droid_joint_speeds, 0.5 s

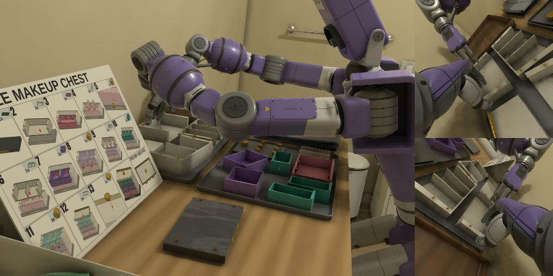R joints 125 26 -70 56 104 -76 -64, 683 -90 77, 21 0 -98, 2 100 0, 38, tips 15 21 124, 21 73 125, 4 73 125, -12 74 122. L joints 116 17 -43 51 82 -89 -68, 689 78 78, 21 -1 -98, 2 100 0, 38, tips 15 -20 125, 21 -73 125, 4 -73 125, -12 -74 122. Torso joints 228. Base. Camera 227 1175 426, 24 -92 -32, -96 -28 9

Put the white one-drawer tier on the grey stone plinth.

[-0.08, 0.02, -0.06, 0.04, 0.01, 0.10, -0.04, 0.61, 0.000, 0.000, 0.000, 0.000, 0.000, 0.000, 0.000, 0.000, 0.000, 0.000, 0.000, 0.000, -0.11, 0.01, 0.00, 0.03, -0.02, 0.07, -0.04, 0.60, 0.000, 0.000, 0.000, 0.000, 0.000, 0.000, 0.000, 0.000, 0.000, 0.000, 0.000, 0.000, 0.002, 0.000, 0.000, 0.000]
